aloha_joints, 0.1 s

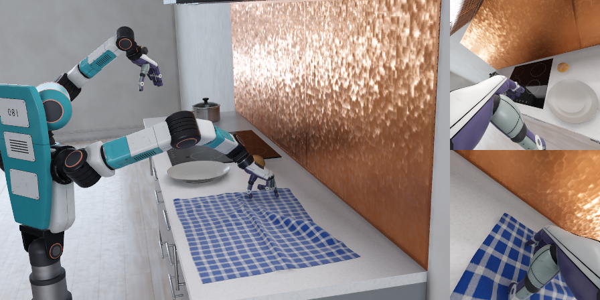R joints -44 124 23 82 76 -57 89, 580 -547 924, 0 -1 -100, 50 -87 0, 53, tips 13 -2 121, 15 96 121, 6 37 87, -9 32 78, -18 33 70. L joints 128 4 -70 61 76 -105 54, 560 -53 1314, 0 0 -100, -100 0 0, 93, tips 15 10 122, 21 -103 119, 4 -105 123, -13 -106 119, -28 -102 98. Torso joints 335. Camera -1073 -1524 1615, 79 55 -26, 56 -83 -5
[2.237, 0.074, -1.224, 1.061, 1.329, -1.827, 0.943, 1.00, 0.015, 0.010, 0.122, 0.021, -0.103, 0.119, 0.004, -0.105, 0.123, -0.013, -0.106, 0.119, -0.028, -0.102, 0.098, -0.769, 2.171, 0.410, 1.439, 1.328, -0.987, 1.552, 0.57, 0.013, -0.002, 0.121, 0.015, 0.096, 0.121, 0.006, 0.037, 0.087, -0.009, 0.032, 0.078, -0.018, 0.033, 0.070, 0.335]

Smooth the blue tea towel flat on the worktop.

[2.238, 0.072, -1.224, 1.056, 1.329, -1.826, 0.940, 1.00, 0.015, 0.010, 0.122, 0.021, -0.103, 0.119, 0.004, -0.105, 0.123, -0.013, -0.106, 0.119, -0.028, -0.102, 0.098, -0.779, 2.176, 0.407, 1.443, 1.313, -0.978, 1.569, 0.58, 0.017, -0.002, 0.122, 0.016, 0.095, 0.121, 0.006, 0.036, 0.087, -0.009, 0.031, 0.077, -0.018, 0.033, 0.071, 0.335]
